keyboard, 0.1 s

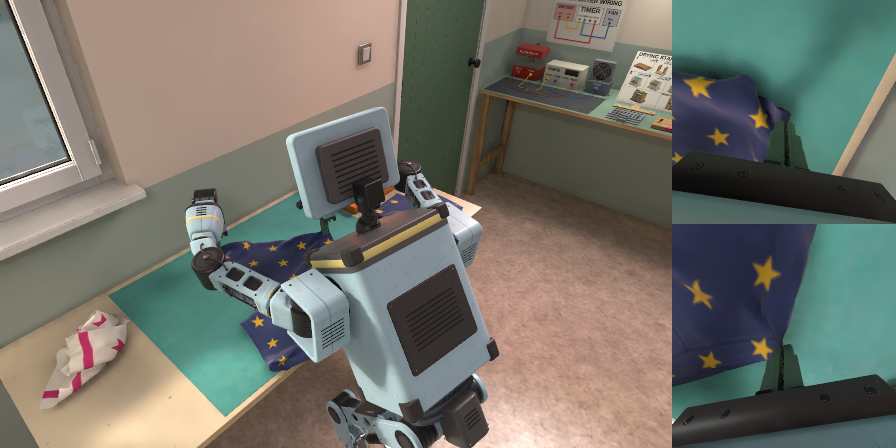R -64 1043 1410, 1 100 -1, -45 1 89, 3. L -447 1028 1295, 0 100 0, -73 0 68, 2. Base. Camera 1091, -1 58 81, 100 2 0

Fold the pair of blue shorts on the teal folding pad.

R> a2 r4 w2 q1 x3 L> a1 r6 s1 e1 x2
